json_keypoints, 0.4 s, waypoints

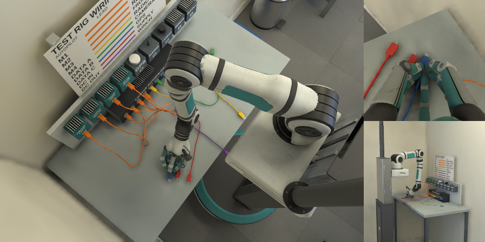R 314 299 872, -23 72 -66, 97 10 -24, 16, tips 0 -16 147, 17 -6 147, 10 14 147, -9 12 146, -15 -6 146. Base. Camera 192 420 2126, 16 -24 -96, -79 -61 2
{"arm": {"points": [341.6, 212.6, 950.9, 296.0, 297.1, 876.6, 331.2, 300.5, 867.9], "thumb": [0.0, -16.2, 146.8], "index": [17.1, -5.6, 146.8], "middle": [10.2, 14.2, 146.8], "ring": [-8.8, 12.2, 146.1], "little": [-14.8, -5.8, 146.5]}, "base": [0.0, 0.0, 0.000]}

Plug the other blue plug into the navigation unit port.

{"arm": {"points": [346.5, 224.2, 949.0, 308.9, 309.6, 872.9, 328.2, 311.5, 868.1], "thumb": [0.0, 2.2, 135.8], "index": [-7.7, 2.6, 131.1], "middle": [-4.5, -6.2, 130.9], "ring": [4.6, -6.6, 131.3], "little": [8.0, 3.0, 130.7]}, "base": [0.4, -0.6, 0.000]}
